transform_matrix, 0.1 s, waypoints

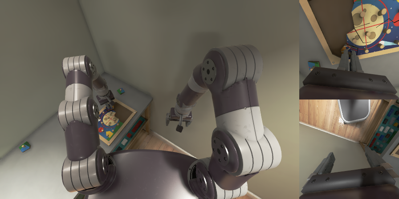R 328 -123 922, 0 0 -100, 0 100 0, 94. L 484 307 802, 0 1 -100, -58 82 1, 11. Base. Camera 14 5 1602, 56 3 -83, 6 -100 0
right matrix: -1.000 0.000 -0.002 0.328 0.000 1.000 -0.001 -0.123 0.002 -0.001 -1.000 0.922; gripper: 0.094
left matrix: -0.818 -0.575 -0.002 0.484 -0.575 0.818 0.007 0.307 -0.002 0.007 -1.000 0.802; gripper: 0.011
base: 0.000 0.000 0.000

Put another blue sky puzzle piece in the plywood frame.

right matrix: -1.000 0.000 -0.001 0.327 0.000 1.000 0.000 -0.123 0.001 0.000 -1.000 0.923
left matrix: -0.821 -0.571 -0.001 0.485 -0.571 0.821 0.006 0.307 -0.002 0.005 -1.000 0.800; gripper: 0.000
